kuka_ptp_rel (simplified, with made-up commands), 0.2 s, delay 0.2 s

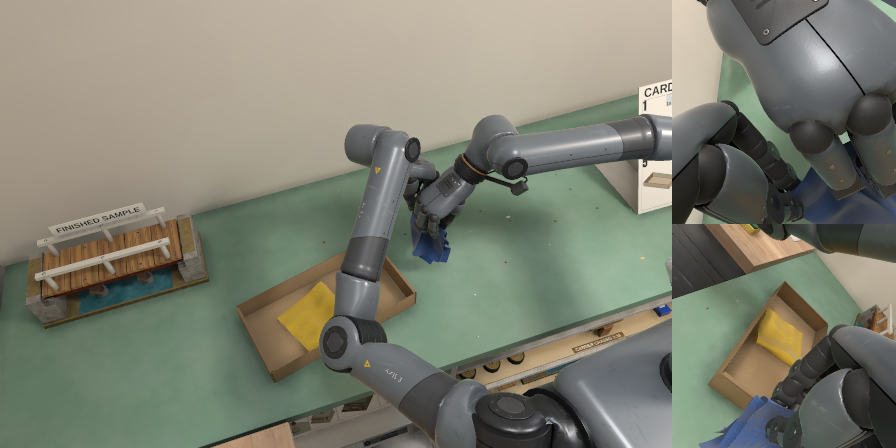R joints 94 51 -76 106 113 -51 -28, 521 69 167, 10 2 -99, -10 100 1, 1, tips 16 37 123, 24 54 125, 6 56 124, -13 52 122. L joints 59 36 -25 90 86 -94 -31, 600 70 169, -3 1 -100, -9 100 1, 0, tips 16 -35 125, 24 -50 125, 6 -52 126, -13 -48 121. Torso joints 610. Camera -50 464 1027, 60 -19 -77, -38 -92 -7

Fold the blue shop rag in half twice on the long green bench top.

R: PTP_REL {A1 0.92, A2 -3.59, A3 -0.02, A4 -2.39, A5 -0.77, A6 -0.12, A7 0.54}
R: GRIP(0.0)
L: PTP_REL {A1 -1.43, A2 2.78, A3 1.32, A4 0.88, A5 1.80, A6 -0.05, A7 -0.89}
SET_torso({t1 1.0})
